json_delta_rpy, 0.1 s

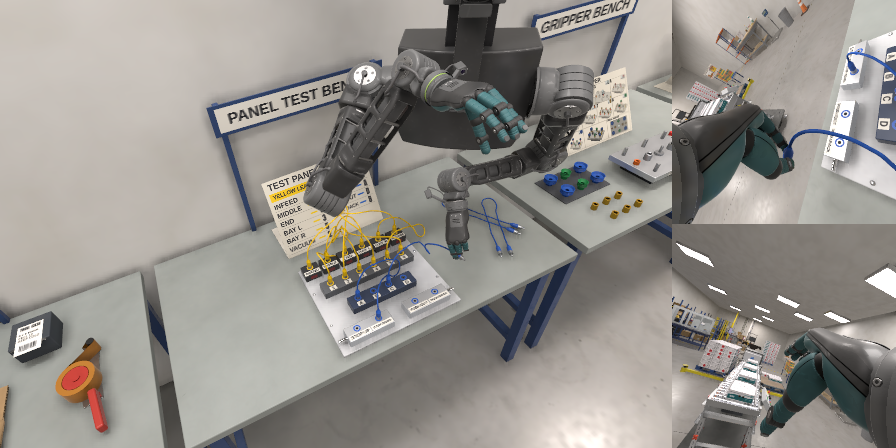R 439 58 738, 47 60 -65, 63 28 72, 96, tips 15 -12 123, 21 106 124, 4 106 125, -13 107 122. L 198 44 197, -1 25 -97, -100 -1 0, 2, tips 16 -35 124, 18 -58 126, 6 -45 62, -10 -43 56. Base. Camera 1067 -33 1109, -70 -24 -68, -25 97 -9

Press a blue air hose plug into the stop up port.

{"left": {"position": {"x": 13.6, "y": -16.7, "z": -0.3}, "rotation": {"roll": -3.6, "pitch": 0.2, "yaw": -1.7}, "grip": 0.00, "thumb": {"thumb_x": 0.7, "thumb_y": -2.9, "thumb_z": -1.7}, "index": {"index_x": 0.8, "index_y": 2.9, "index_z": -2.3}}}
